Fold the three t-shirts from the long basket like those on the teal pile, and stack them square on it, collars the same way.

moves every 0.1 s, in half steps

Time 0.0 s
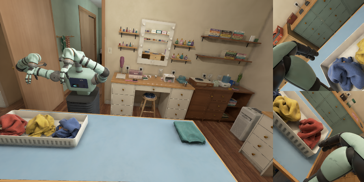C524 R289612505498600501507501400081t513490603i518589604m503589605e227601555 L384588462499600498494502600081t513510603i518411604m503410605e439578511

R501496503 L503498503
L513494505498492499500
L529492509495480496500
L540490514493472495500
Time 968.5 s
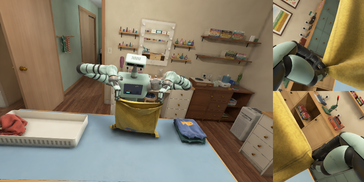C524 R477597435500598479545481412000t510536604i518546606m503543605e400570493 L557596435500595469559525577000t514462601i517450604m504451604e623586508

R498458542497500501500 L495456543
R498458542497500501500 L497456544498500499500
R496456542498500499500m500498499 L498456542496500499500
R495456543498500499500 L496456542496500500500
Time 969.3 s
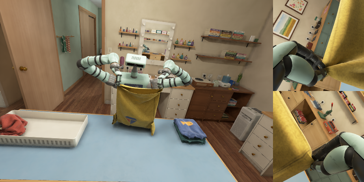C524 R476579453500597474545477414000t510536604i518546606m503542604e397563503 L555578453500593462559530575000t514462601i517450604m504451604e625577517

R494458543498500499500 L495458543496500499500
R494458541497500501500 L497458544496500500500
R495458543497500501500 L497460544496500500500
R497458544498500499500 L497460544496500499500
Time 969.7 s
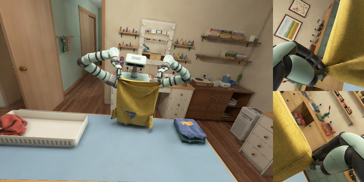C524 R475571462500596472545475414000t510536604i518546606m503542604e396560507 L554569463501591459559533574000t514462601i517450604m504451604e625574520

R497458544498500499500 L497458544496500499500
R495460543497500501500 L496458542496500500500
R495460543496500500500e505492509 L496458542496500500500
R497460544e506496500 L497460544496500499500
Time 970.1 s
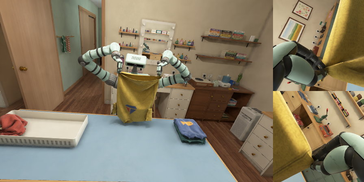C524 R474562471501595470544473415000t510536604i518546606m503542604e397557511 L554560472501590456559535573000t514462601i517450604m504451604e624570523

R497464544498500499500 L497464544496500499500
R497468546497500501500e504490506 L496466548
R495470550497500501500 L494470552497500501500
R495472550498500499500e505492504 L494472552496500500500
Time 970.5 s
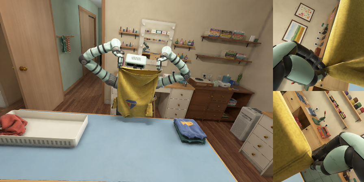C524 R473555481501595468545471415000t510536604i518546606m503542604e398555513 L553553482501589454559537572000t514462601i517450604m504451604e622566526

R497472550496500499500e509494499 L497472550
R498472549t504509497i499490496e510490502 L496472548498500499500
R496478537497500501500t503508497 L496478537
R499488519 L499488519
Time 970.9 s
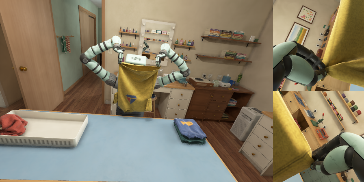C524 R473550491501594466545469416000t510536604i517546606m503542604e399553514 L552548492502588452559538571000t514462601i517450604m504451604e621562529

hold
R500498500
Ri500491497
hold
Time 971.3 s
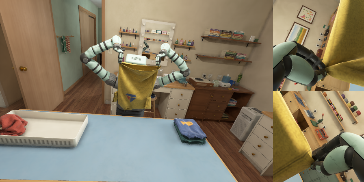C524 R473550491501594466545469416000t510536604i518546606m503542604e399553514 L553548492501588452559538571000t514462601i517450604m504451604e621562529

hold
hold
hold
R500498500
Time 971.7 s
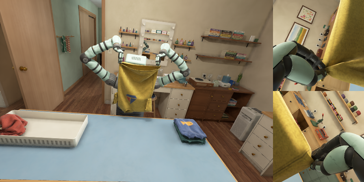C524 R473550491501594465545469416000t511536604i519546606m503542604e399553514 L553548492501588452559538571000t514462601i517450604m504451604e621562529

R502498501
hold
hold
hold
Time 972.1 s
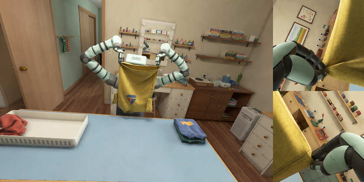C524 R473550491501594466545469416000t511536604i519546606m503542604e399553514 L553548492501588452559538571000t514462601i517450604m504451604e621562529

hold
hold
hold
hold
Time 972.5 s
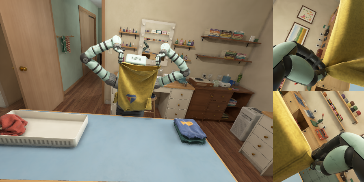C524 R473550491501594465545469416000t511536604i519546606m503542604e399553514 L553548492501588452559538571000t514462601i517450604m504451604e621562529

hold
hold
hold
hold
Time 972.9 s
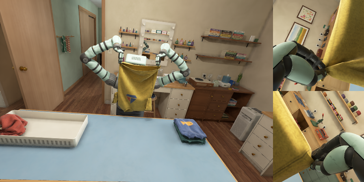C524 R473550491501594465545469416000t511536604i519546606m503542604e399553514 L553548492501588452559538571000t514462601i517450604m504451604e621562529

hold
R499518504504500500500 L499518504502500501500
R499538504508500501500 L499538504506500500500
R499544502508500501500t503509497i498490496 L501546503509500499500
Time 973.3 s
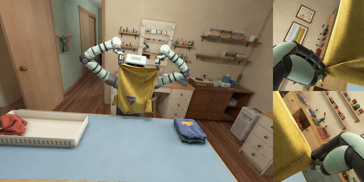C524 R473554491500595468545471415000t511536604i519546606m503542604e398555514 L552552492501589454559536572000t514462601i517450604m504451604e622564530

R499544502509500499500t503511496i498489496m501498499 L499546502510500502500
R499544504511500500500t503513495i498488495 L499544502510500502500
R500542500510500502500t504515494i498486494m501497498 L500542500509500499500
R501534481506500500500t504516493i498485494m500496498 L501536481506500500500
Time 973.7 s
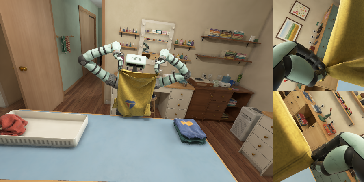C524 R473565491500597475545478413000t510536604i517546606m504542604e395558513 L552563492501592460559531574000t514462601i517450604m504451604e626568532

R503528460504500500500t504514495i499486495 L501530460504500500500
R505528450t505509498i502490497m500499500 L503526450504500500500
R505528450502500501500 L503526450
R503526454502500501500t505509497 L504526452502500501500
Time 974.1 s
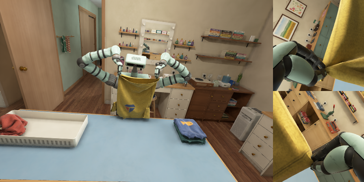C524 R474572481500598478545480413000t510536604i518546606m503542604e395562508 L553571481501593464559529575000t514462601i517450604m504451604e627571529

R503526454502500501500m500498500 L503526454502500501500
R503534454t503510497i499490496m500498499 L503532454
R503542456501500498500i499489496 L502540453500500500500
R503546456 L501544455502500501500
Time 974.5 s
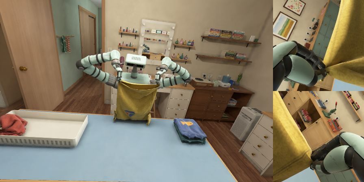C524 R475580470500598480545482412000t511536604i519546606m503541605e394566503 L554579470500594465559528576000t514462601i517450604m504451604e628575526

R503544454500500500500i498490496 L503544456
R503544456t503510496i498489496m500498499 L505544455500500500500
R503544456500500500500 L505544455500500500500
R503544456i498489496 L503546456502500501500e500516483
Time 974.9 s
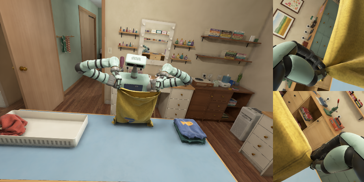C524 R476591459500598481545483412000t511536604i520545606m503541604e394571498 L555590459500594466559527576000t514462602i517450604m504451604e628580522

R503544456500500500500e503532471 L503546456
R501544455t503513496i497488496m501498499 L503544454
R502544453t503511496i498489496 L502544453503500499500
R503544454500500500500m500498499 L503544454
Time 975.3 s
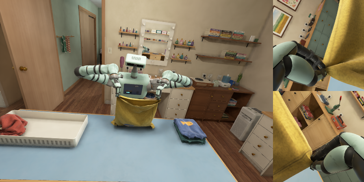C524 R476601448500598481545483412000t510536605i518545606m504541604e395578493 L555601448500595468559525576000t514462602i517450604m504451604e628584517

R503544454t504513495i499488496m500497499 L503544454
R503544456t504516494i498487495 L503544456500500500500
R503546456500500500500t504518493i498486494m500496498 L503544456502500501500
R503544456t504519493i498485494 L503544454
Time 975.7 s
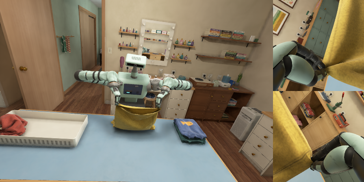C524 R477612437499598482545484412000t509536604i516545606m504540605e397584488 L556611438500595470559524577000t514462602i517450604m504451604e627590511

R503544454t506521491i500483492m500495497 L503544454500498500500
R503546454500500500500 L503544456500498500500
R503546456t504520492i496483493m501495498 L503542456500500500500
R502544458 L503542456
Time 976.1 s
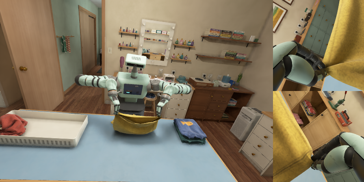C524 R478623426499599483545485412000t509538604i518545606m503540604e400591483 L557622427500596471559523577000t514462602i517450604m504451604e624596505

R504542458 L502540458
R504542458 L503540460
R504542458 L504542458
R504540458496500499500 L502542458
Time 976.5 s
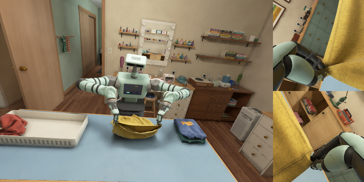C524 R479634416499599483545485412000t510538605i519544606m503540605e403598478 L558632417500596471559523577000t514462602i517450604m504451604e621602500

R502540458 L502542458
R501542460 L504540458e480524475
R501542460 L504540458
R502540458 L504540458
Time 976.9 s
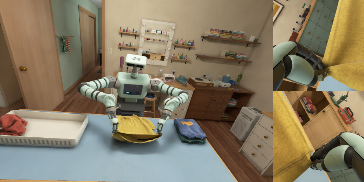C524 R479644406500598482545484412000t510538605i519544606m503540605e407605475 L558643406500596471559523577000t514462602i517450604m504451604e617608495

R504540458496502500500e528524483 L502540458
R504540458 L501540460
R502540458 L503540460
R504542458 L504540458
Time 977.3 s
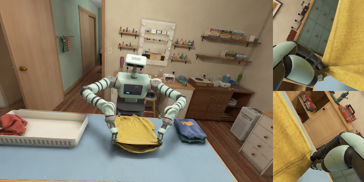C524 R480654396499598481545483412000t510538605i519544606m503540605e413611471 L559653397500596471559523577000t514462602i517450604m504451604e612614490

R504542458 L502540458
R504540458496500499500 L502540458
R503538460 L501540460
R502534462496500500500 L502536462
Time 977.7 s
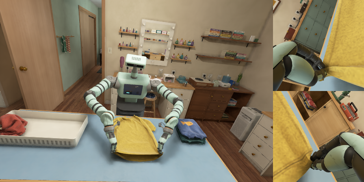C524 R481664386500598480545482412000t510538605i519544606m503540605e421617469 L560663386500596471559523577000t514462602i517450604m504451604e604621485

R503530465494500500500 L503532467496500500500
R502530468494500500500 L502530468494500500500
R502528473494500500500 L501528470494498500500
R502516486 L500516483
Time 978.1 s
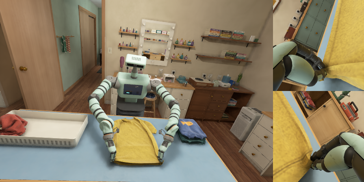C524 R481672378500597477545479413000t510538605i519544606m503540605e430623467 L560671378500595469559526577000t514462602i517450604m504451604e595626481

hold
Rt504517493i497485493 L499496504498500499500
R499494504t504512496i497488496m500497499
Rt504510497i498489496m500498499
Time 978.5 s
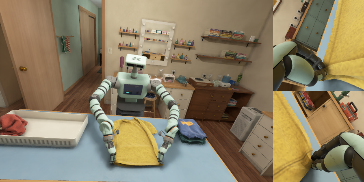C524 R481673377500597476545479413000t510538604i518545606m503540605e430623467 L560671377500595468559526576000t514462602i517450604m504451604e594627481

R501496503 L500496504
hold
hold
hold
hold
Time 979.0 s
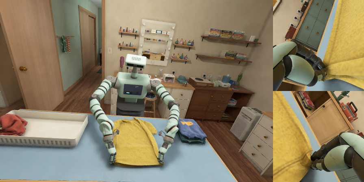C524 R481673377500597476545479413000t510537605i520545606m503540605e431623467 L561671377500595468559526576000t514462602i517450604m504451604e594627481

R500494504 L500494506
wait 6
Rt503509497i497491497m501499499 Lt501492497i500509497m500504499
Rt503501499i498497499m500503500 Lt500499500i500505499m500501500
Rt503493500i499505500m500509501 L501494503t499507502i500501500m500499500
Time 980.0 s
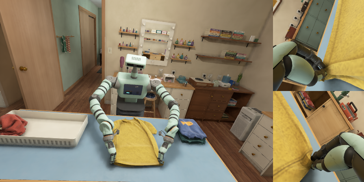C524 R481673377500597476545479413000t509537605i518545606m503542605e431623467 L561671378500595468559526576000t514463602i518450605m504451605e594627481

Rt503491500i499506499m500510500 Lt499510503i500499501m500498501
Rt504491500i499508499 Lt499510502i500497501m499497500
Ri500506498 Lt499506501m500498500
Rt500498500i500503500m500501500 Lt500502500i500499500
